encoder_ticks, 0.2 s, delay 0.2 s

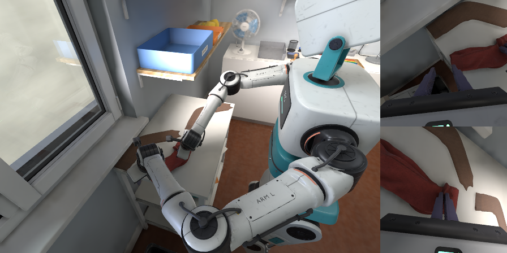R joints 81 -10 -115 64 -118 85 77, 539 -15 806, 41 -40 -82, 1 -90 44, 5. L joints 80 46 -93 87 -103 56 16, 602 224 867, 36 -19 -91, -46 -89 0, 51. Torso joints 376. Base. Camera 254 578 1545, 27 -70 -66, -94 -34 -2
2967,1934,739,2775,707,3018,2928,5,2962,2575,985,3036,876,2686,2234,51,376,0,0,2048

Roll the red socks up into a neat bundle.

2970,1935,740,2781,709,3021,2931,22,2961,2575,984,3035,876,2685,2234,51,376,0,0,2048
